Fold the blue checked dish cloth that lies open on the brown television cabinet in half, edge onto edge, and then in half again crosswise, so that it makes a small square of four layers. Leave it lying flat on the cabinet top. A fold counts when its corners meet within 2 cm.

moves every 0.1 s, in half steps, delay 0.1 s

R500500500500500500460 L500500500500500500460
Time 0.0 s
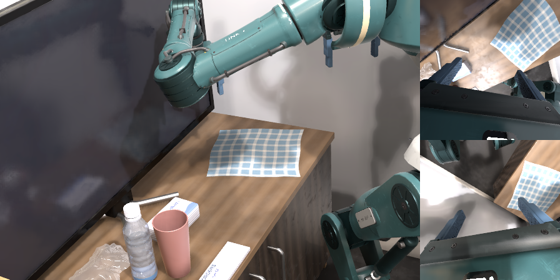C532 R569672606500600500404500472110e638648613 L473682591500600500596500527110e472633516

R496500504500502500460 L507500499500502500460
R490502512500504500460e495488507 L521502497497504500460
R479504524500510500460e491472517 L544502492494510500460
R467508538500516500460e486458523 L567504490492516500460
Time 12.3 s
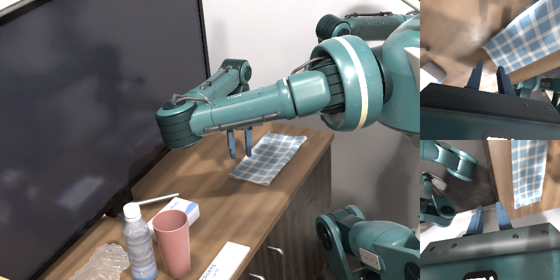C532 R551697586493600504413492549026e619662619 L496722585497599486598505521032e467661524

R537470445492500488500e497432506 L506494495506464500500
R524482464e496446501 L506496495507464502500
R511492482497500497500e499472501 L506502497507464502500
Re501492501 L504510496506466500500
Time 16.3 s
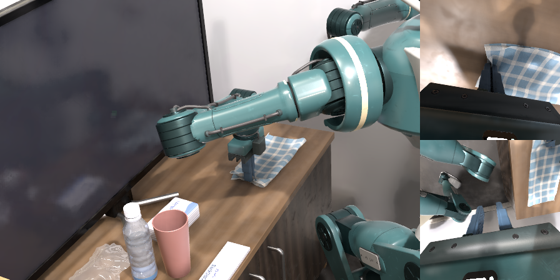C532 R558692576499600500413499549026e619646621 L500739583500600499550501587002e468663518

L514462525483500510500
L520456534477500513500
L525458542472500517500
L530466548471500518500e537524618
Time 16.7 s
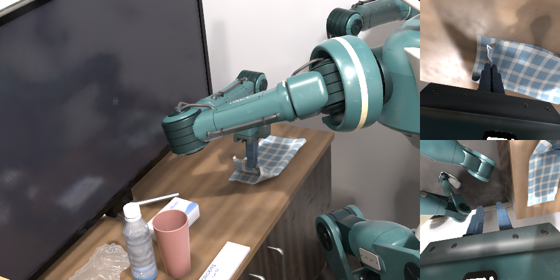C532 R558692576499600500413499549026e619646621 L503731589492599485549517585002e470668530

L533476554471500518500e544504622
L534484555472500517500e549486620
L534490555474500516500e556478612
L529494547478500515500e552482587
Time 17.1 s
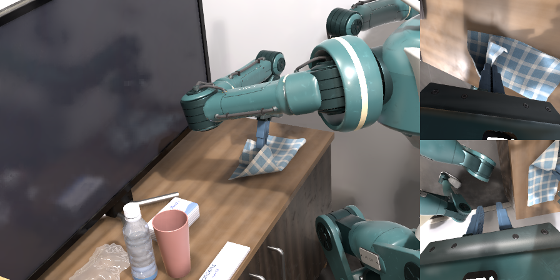C532 R558692576499600500413499549026e618646621 L510726600480591464545541579002e478669555

L520498534485500511500e540486559
R500500500 L510500517e521492529
L504500507499500501500e508494512
hold
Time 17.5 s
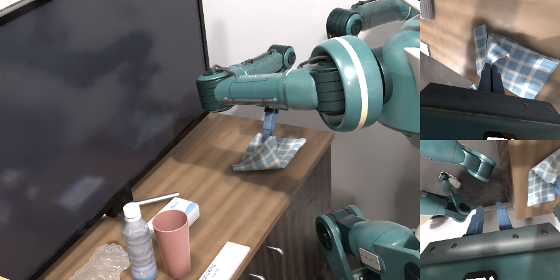C532 R558692576499600500413499549026e619646621 L513726607475586456542551575002e486666569

hold
hold
hold
hold
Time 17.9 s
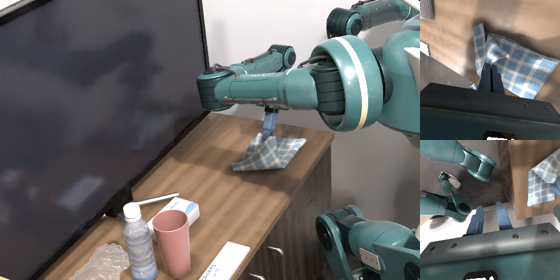C532 R558692576499600500413499549026e619646621 L513726607474586456542551575002e487666570

hold
hold
hold
hold
L495500491503500497500
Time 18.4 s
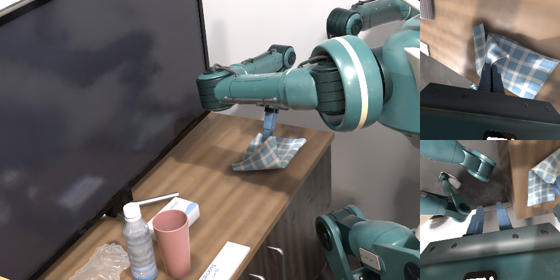C532 R558692576499600500413499549026e619646621 L513726607475586456542551575002e487666569

L490498483507500496500e476486476
L480498469516500491500
L474498456522500485500
L467502446525500483500
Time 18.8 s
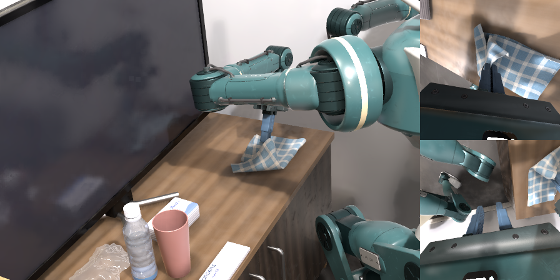C532 R558692576499600500413499549026e619646621 L511725603477589461544545578002e481664564

L467506446526500481500
L470514446528500483500
L473520449528500483500
L477526456526500484500
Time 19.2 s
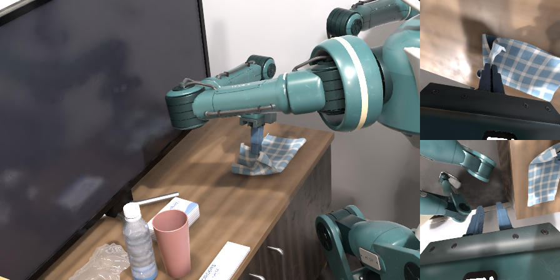C532 R558692576499600500413499549026e619646621 L505727591489597480548523585002e470661540

L479526465523500484500
L486520475517500490500
L492514485510500493500
L497508494506500497500
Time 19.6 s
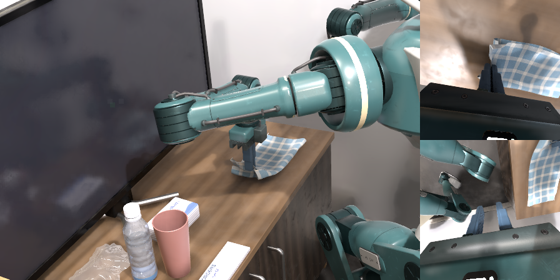C532 R558692576499600500413499549026e619646621 L501732583499600497550503587002e467657521

hold
L500500500
hold
L500498500
L501488499
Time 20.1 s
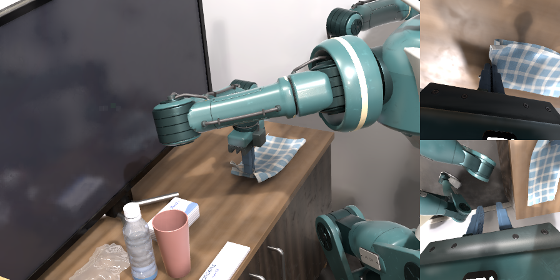C532 R558692576499600500413499549026e619646621 L500733583500600500550500587002e467656519

L503476500
L504468502
L503470500
L501482499
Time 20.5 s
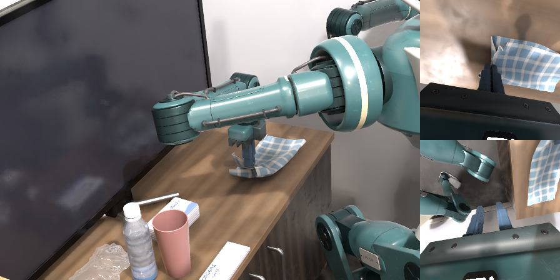C532 R558692576499600500413499549026e619646621 L501727583500600500550500587002e467655518

L500494500
hold
hold
hold
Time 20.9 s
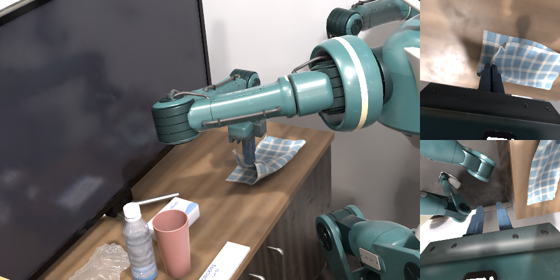C532 R558692576499600500413499549026e619646621 L501726583500600500550500587002e467655518

hold
L497510503
L494524503
L491538502501500499500
L491546502504500496500
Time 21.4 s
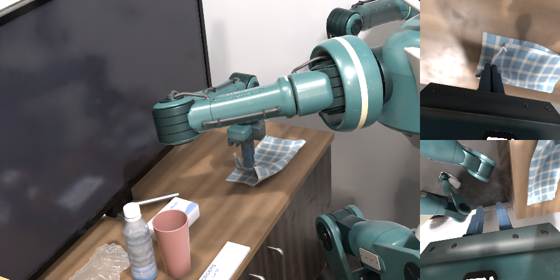C532 R558692576499600500413499549026e619646621 L500729583500600500550500587002e467655519

L494538503504500496500
L497524500506500497518
L497510497
L496504493501500499525
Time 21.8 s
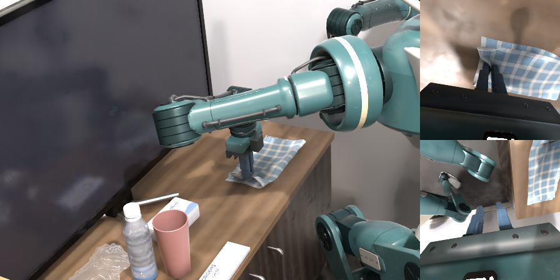C532 R558692576499600500413499549026e619646621 L499736583502600503550496587012e467657518

L492500488
L491500484
L493500490
hold
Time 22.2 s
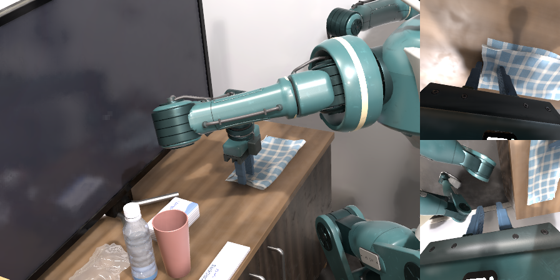C532 R558692576499600500413499549026e619646621 L497736580503600504550495587033e467655515

hold
hold
L501486501499502501500
L504472507497502503500
L515458522496502504500
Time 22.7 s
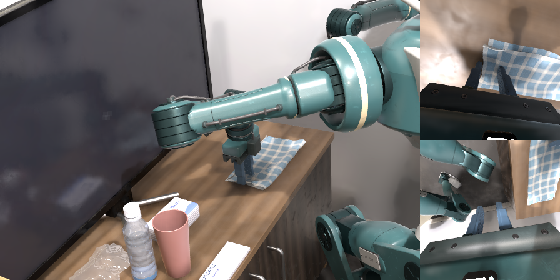C532 R558692576499600500413499549026e619646621 L497736580502600503550496586033e467655515

L526454541496502504500
L541464563e505516577
L550478579499500501500
L555494588499500501500
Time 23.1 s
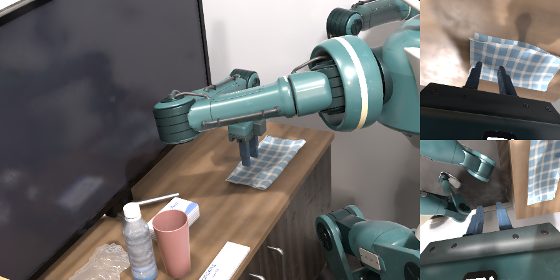C532 R558692576499600500413499549026e619646621 L503727589500600501551499586033e467657524

L558504588500500500497
L557510589500500500500
L557510589
L554512586
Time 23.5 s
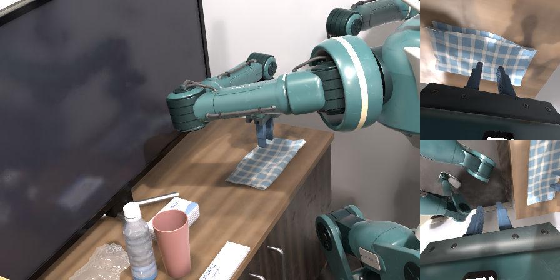C532 R558692576499600500413499549026e619646621 L514727608500600499551501586030e473663547

L550512579e547510576
L538508560
L524504538
L510504517
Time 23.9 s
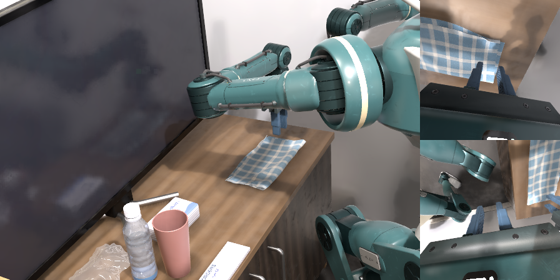C532 R558692576499600500413499549026e619646621 L524729625500600499551501586030e482666564

hold
hold
hold
hold
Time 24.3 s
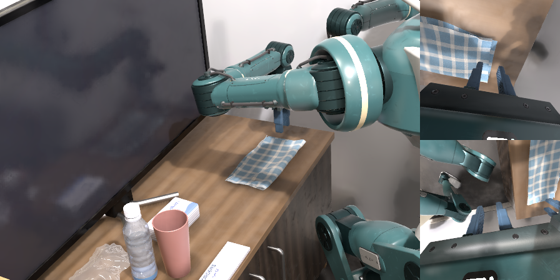C532 R558692576499600500413499549026e619646621 L526730627499600500551500586030e484667566

L500502500500500500503
L499518499497500500500
L499532499496500501500
L499538499494498503500
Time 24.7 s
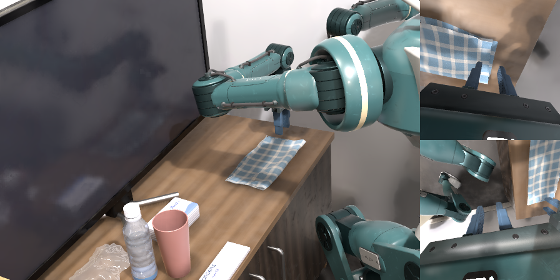C532 R558692576499600500413499549026e619646621 L526732627499600499551502586033e484667566

L499534499
L499526499499500501500
L500518500
L501512501
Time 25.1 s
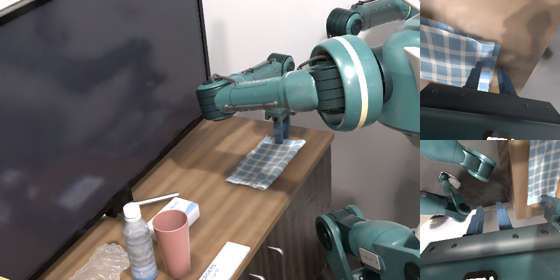C532 R558692576499600500413499549026e619646621 L525739627498600496551504586033e486670567

L500508500
L500510500
hold
L499508499
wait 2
L499506499500500500491
hold
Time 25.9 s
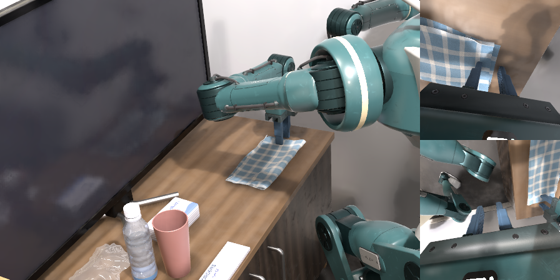C532 R558692576499600500413499549026e619646621 L525739627498600496551504586033e487671567

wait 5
L501508499
hold
L500506500500500500497
L500508500500500500496
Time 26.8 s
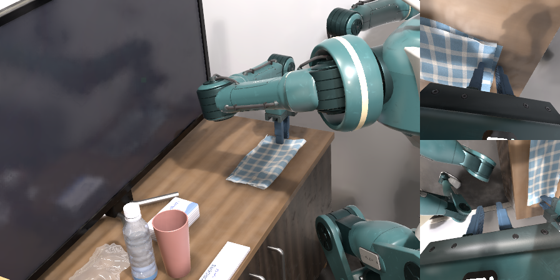C532 R558692576499600500413499549026e619646621 L525739627498600496551505586024e486671567

hold
L501506499501500499493
hold
hold
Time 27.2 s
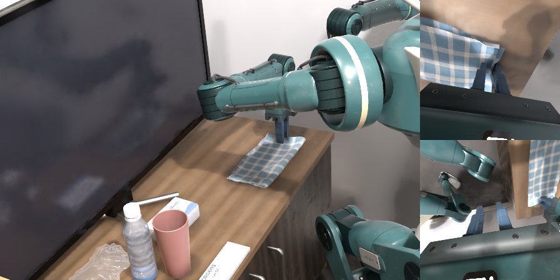C532 R558692576499600500413499549026e619646621 L525739627497600496551505586014e486671567

hold
L501508499499500499493
L501508499499500499493
hold
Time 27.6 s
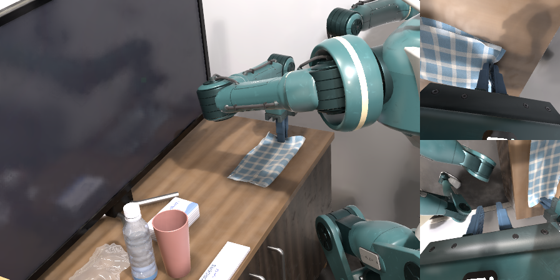C532 R558692576499600500413499549026e619646621 L525739627498600496551504586007e486671567

hold
hold
L501506499
hold
hold
L501508499
hold
hold
hold
hold
hold
L501506499
hold
hold
hold
L500508497
hold
hold
L501508499500500500500
hold
hold
hold
hold
L501506499
hold
hold
hold
L500508497
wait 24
L500506497
L499498496503500497500
L495490491509500495500
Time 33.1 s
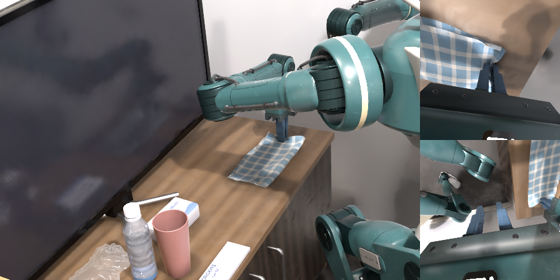C532 R558692576499600500413499549026e619646621 L525739627498600496551504586006e486671567

L488474481517500490500
L483462472523500484495
L476460462528500483500
L471462456529500482500
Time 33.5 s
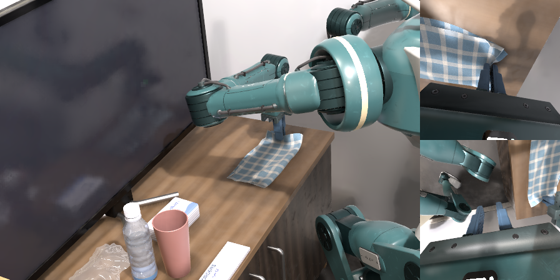C532 R558692576499600500413499549026e619646621 L523734623505600508551491586003e479669557

L467470449529500482500
L466480445529500482500
L467488443526502481500
L469492448525502483500
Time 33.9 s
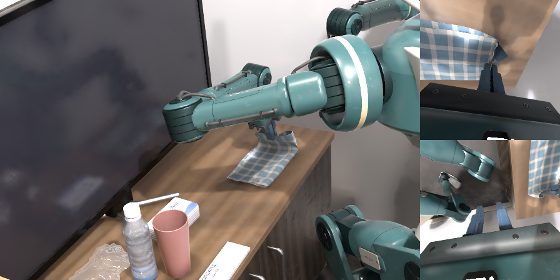C532 R558692576499600500413499549026e619646621 L517727612517594530548466581003e469664533

L476496459519500488500
L483500472512500492500
L492500485506500495500
hold
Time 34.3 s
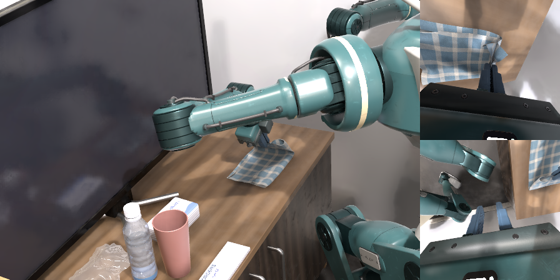C532 R558692576499600500413499549026e619646621 L511726603525587543544450575003e467656515

hold
hold
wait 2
L495502494
L488504487
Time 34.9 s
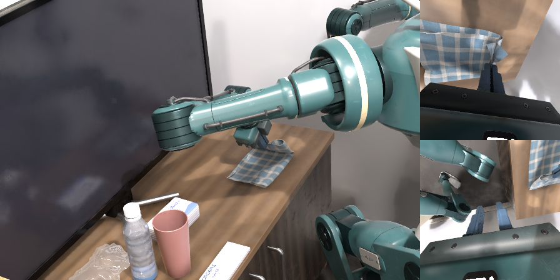C532 R558692576499600500413499549026e619646621 L511726602526586544544449574003e467656514

L480508472503500497500
L472510460506500497500
L465512453506500497500
L466514450503500497500
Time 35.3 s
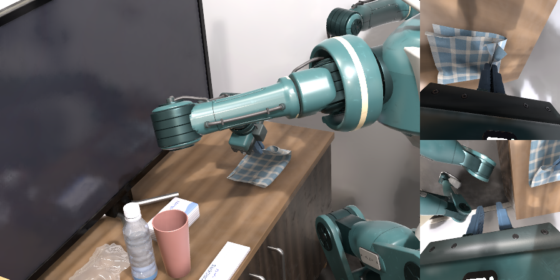C532 R558692576499600500413499549026e619646621 L507727597527585546543447573003e467652507

L468518453503500497500
L473522462
L480526472501500499500
L485526481
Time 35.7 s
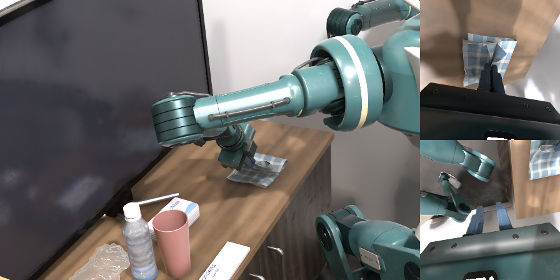C532 R558692576499600500413499549026e619646621 L500731587528583548542445572003e469645499

L491522487
L495514491
hold
L499502499500500500523
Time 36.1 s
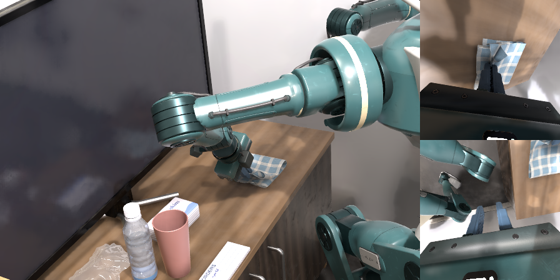C532 R558692576499600500413499549026e619646621 L498735584528583548542444571003e469645499

L500498500
L500494500
L500490497
L499490496
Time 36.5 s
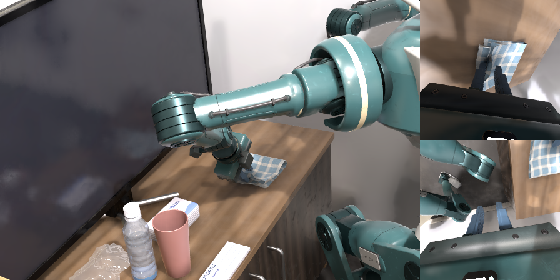C532 R558692576499600500413499549026e619646621 L498735584528583548542444572024e469644499

L497490500494500503500
L496490501490500507500
L494490503487502509500
L493490501487500509500
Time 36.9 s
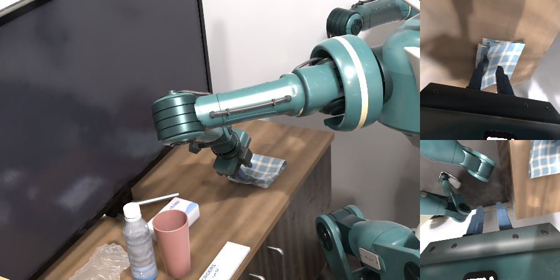C532 R558692576499600500413499549026e619646621 L497733583526585545543448574026e469644498

L496492501
hold
hold
hold
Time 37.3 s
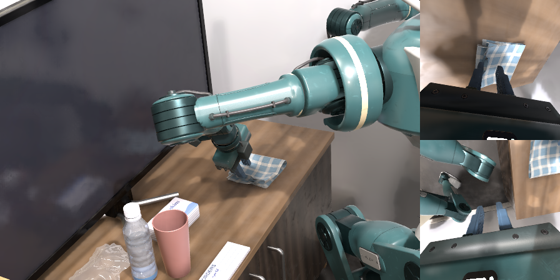C532 R558692576499600500413499549026e619646621 L497731583523589540545454576026e469644499

L496502501491500505500
L490502504484500509500
L486502505477500513500
L484504503472500517500
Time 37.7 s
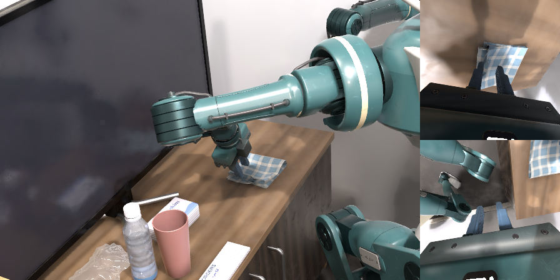C532 R558692576499600500413499549026e619646621 L495732584519593532547462580026e469646501

L480508502471500518500
L476512497471500518500
L473518494472500517500
L472522493477500516500
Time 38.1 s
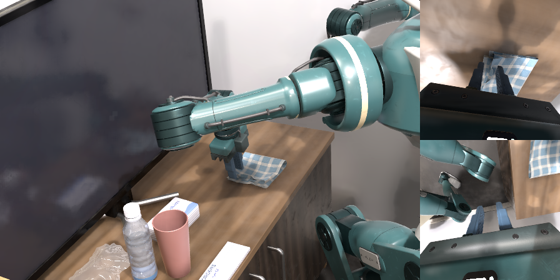C532 R558692576499600500413499549026e619646621 L491734584507599511551487585026e467653509

L476520495484500512500
L485516498490500507500
L493510498
L499504499499500501500
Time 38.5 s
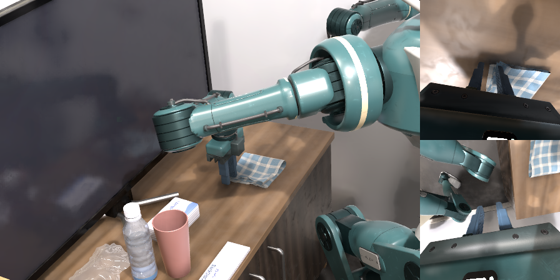C532 R558692576499600500413499549026e619646621 L487738583500600500551500586026e467657515

hold
L500500500
hold
L500498500
L499488499
L499474496
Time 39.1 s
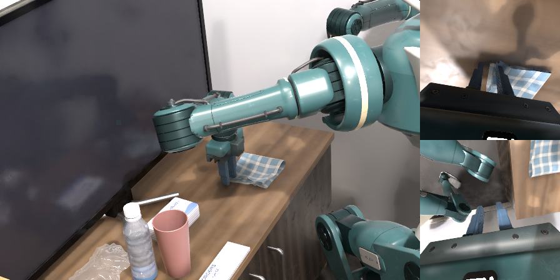C532 R558692576499600500413499549026e619646621 L487738582500600500551500586026e467657515

L499454487
L500436476
L506426462
L511424452
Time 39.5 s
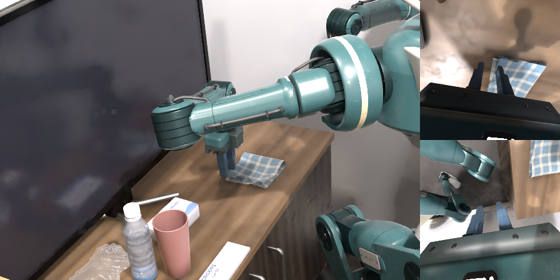C532 R558692576499600500413499549026e619646621 L487728580500600500551500586026e467653510

L511430447
L509438451
L507454464e510478458
L505470479
